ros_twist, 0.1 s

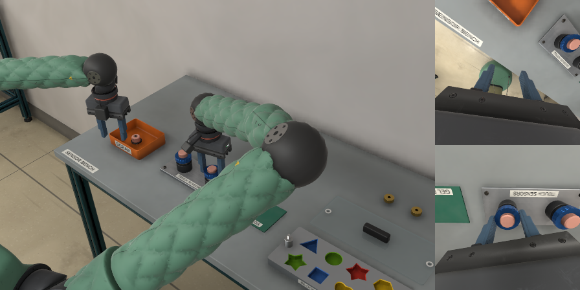R 666 -330 64, 0 0 -100, 18 98 0, 48. L 636 -50 165, 0 0 -100, 0 -100 0, 52. Camera -425 -770 1042, 74 29 -60, 31 -95 -6

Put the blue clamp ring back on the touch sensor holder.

right_twist: {linear: {x: 0.000, y: 0.000, z: 0.000}, angular: {x: 0.00, y: -0.01, z: -2.08}}
right_gripper: {position: 0.035}
left_twist: {linear: {x: 0.000, y: 0.000, z: 0.000}, angular: {x: 0.00, y: 0.00, z: 0.00}}
left_gripper: {position: 0.052}
